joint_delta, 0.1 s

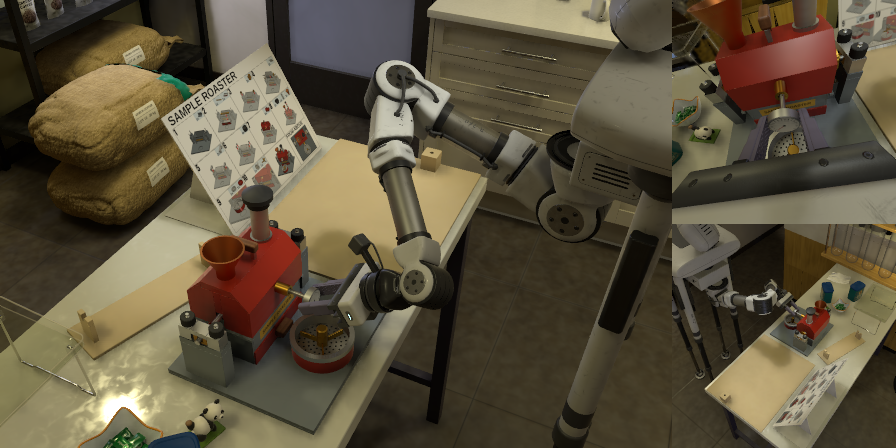R joints -1 113 -104 138 -130 105 132, 559 322 133, 86 12 -49, 13 -99 0, 40. Torso joints 685. Base. Camera 73 991 947, 43 -66 -62, -84 -55 0

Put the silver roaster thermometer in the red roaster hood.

R505500500498499496497490 B500500500
